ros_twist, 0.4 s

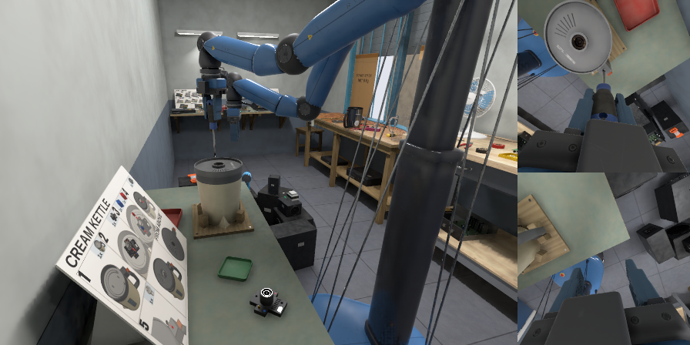R 454 -420 244, 0 0 -100, -14 -99 0, 65. L 534 -231 362, 0 -1 -100, 75 -66 1, 33. Base. Camera 480 739 507, -10 -93 -35, -99 11 1

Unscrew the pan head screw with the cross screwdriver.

right_twist: {linear: {x: 0.000, y: 0.000, z: 0.000}, angular: {x: 0.00, y: 0.00, z: 0.00}}
right_gripper: {position: 0.065}
left_twist: {linear: {x: -0.005, y: 0.000, z: 0.002}, angular: {x: 0.00, y: -0.01, z: 1.00}}
left_gripper: {position: 0.000}
cmd_vel: {linear: {x: 0.000, y: 0.000}, angular: {z: 0.000}}
